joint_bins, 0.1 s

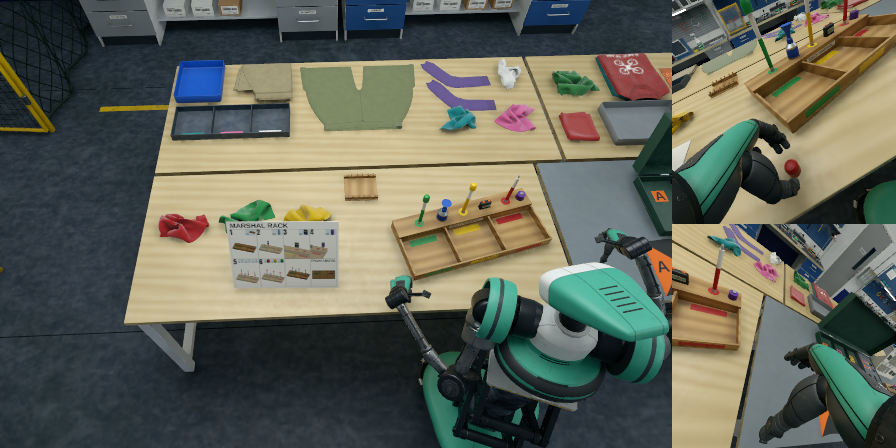R joints 50 37 -25 130 40 -114 45, 451 -168 256, 0 0 -100, 100 0 0, 96, tips 15 -12 123, 21 106 124, 4 106 125, -13 107 122, -28 104 102. L joints -35 -1 70 131 72 -83 -25, 171 455 49, 8 -28 -96, -96 -27 0, 45, tips 15 -17 125, 24 -77 125, 7 -77 125, -10 -40 66, -21 -40 59. Torso joints 258. Base. Camera -625 506 1725, 51 16 -84, 30 -95 0

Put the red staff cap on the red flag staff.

127 128 128 128 128 128 128 255 128 128 128 128 128 128 128 128 128 128 128 128 128 128 128 124 128 124 126 129 134 126 116 128 127 128 128 128 128 128 128 128 128 128 128 128 128 128 128 128 128 128
